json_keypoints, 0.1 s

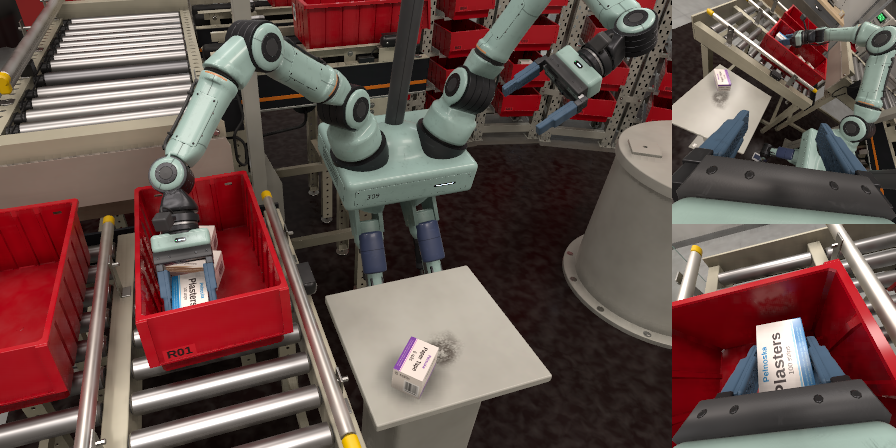R 393 -588 179, 72 -1 -70, -2 -100 0, 62. L 302 66 415, -5 -83 -55, -91 -19 37, 94. Camera 1016 -524 787, -76 23 -60, 29 96 0
{"right": {"points": [306.6, -586.4, 262.0, 393.6, -547.2, 178.6, 391.9, -629.2, 178.5]}, "left": {"points": [308.6, 166.4, 481.2, 250.2, 55.9, 436.2, 354.0, 77.1, 394.0]}}

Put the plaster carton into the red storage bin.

{"right": {"points": [309.2, -590.9, 221.0, 396.3, -557.0, 137.5, 394.5, -629.2, 137.6]}, "left": {"points": [308.6, 166.6, 481.2, 250.1, 56.1, 436.2, 353.9, 77.2, 394.0]}}
